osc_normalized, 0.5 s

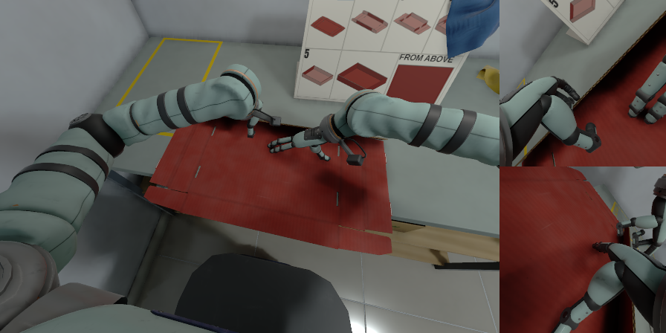R 483 -42 775, 1 -1 -100, 4 100 -1, 81, tips 13 -32 88, 20 117 86, 3 127 88. L 532 92 813, -11 0 -99, -99 3 11, 28, tips 13 -12 91, 13 -70 91, 3 -36 52. Base. Head 12 48. Camera 195 16 1238, 44 14 -89, 20 -98 -5

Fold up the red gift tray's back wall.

[-0.001, -0.002, 0.000, 0.000, 0.000, 0.000, -0.99, 0.000, 0.000, 0.000, 0.000, 0.000, 0.000, 0.000, 0.000, 0.000, -0.046, 0.008, -0.068, -0.002, -0.016, 0.000, 0.34, 0.000, 0.000, 0.000, 0.000, 0.000, 0.000, 0.000, 0.000, 0.000, 0.000, 0.000, 0.000, 0.000, 0.000]
